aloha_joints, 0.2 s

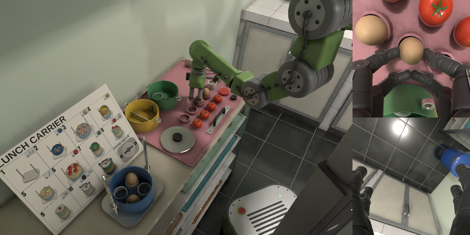R joints 32 -25 77 58 124 143 27, 408 -398 201, 0 0 -100, 42 91 0, 126, tips 18 -74 147, 18 74 147, -18 74 147, -18 -74 147. L joints 13 -6 33 67 143 112 102, 481 292 45, 4 2 -100, -88 47 -3, 29, tips 18 22 146, 18 -23 146, -18 -6 141, -18 6 141. Torso joints 842. Base. Camera -333 711 859, 64 -26 -72, -37 -93 0
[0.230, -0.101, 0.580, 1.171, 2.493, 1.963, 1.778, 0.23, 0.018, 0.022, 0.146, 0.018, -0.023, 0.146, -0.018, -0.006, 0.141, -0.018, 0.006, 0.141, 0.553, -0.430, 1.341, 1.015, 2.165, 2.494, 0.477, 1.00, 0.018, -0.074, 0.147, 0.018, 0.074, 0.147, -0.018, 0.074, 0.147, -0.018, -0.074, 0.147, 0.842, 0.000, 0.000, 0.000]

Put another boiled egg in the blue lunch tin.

[0.230, -0.105, 0.589, 1.175, 2.486, 1.977, 1.770, 0.12, 0.018, 0.006, 0.140, 0.018, 0.001, 0.138, -0.018, -0.001, 0.138, -0.018, 0.001, 0.138, 0.553, -0.430, 1.341, 1.015, 2.165, 2.494, 0.477, 1.00, 0.018, -0.074, 0.147, 0.018, 0.074, 0.147, -0.018, 0.074, 0.147, -0.018, -0.074, 0.147, 0.842, 0.000, 0.000, 0.000]
